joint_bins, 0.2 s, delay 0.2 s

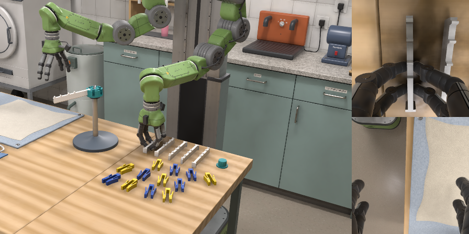R joints 46 -25 77 60 121 146 71, 345 -473 165, 0 0 -100, 100 7 0, 126, tips 18 -74 147, 18 74 147, -18 74 147, -18 -74 147. L joints -16 -15 60 44 39 -113 -37, 453 84 16, -7 0 -100, 0 100 0, 3, tips 19 9 147, 18 -10 147, -18 -9 146, -18 10 146. Torso joints 838. Base. Camera 1740 828 741, -83 -42 -38, -47 88 5

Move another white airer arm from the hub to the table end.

128 128 128 128 128 128 128 255 128 128 128 128 128 128 128 128 128 128 128 128 128 127 130 128 129 126 129 18 128 130 128 128 127 128 128 126 128 128 129 128 128 128 128 128
